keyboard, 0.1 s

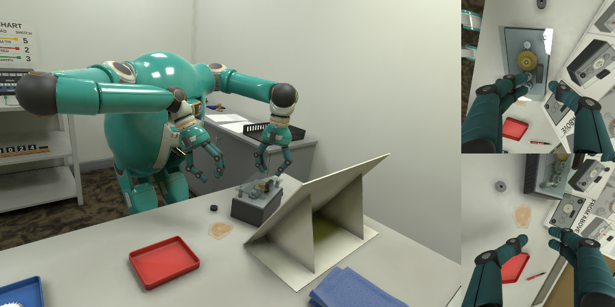R -25 346 726, 50 85 -18, 82 -53 -23, 32, tips 0 -25 145, 12 24 147, -12 24 147. L 161 351 813, -2 100 0, 87 2 -49, 32, tips 0 25 146, 12 -24 147, -12 -24 146. Base. Camera 519, 3 35 93, 100 -9 0

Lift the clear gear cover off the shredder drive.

L> d1 f3 x1
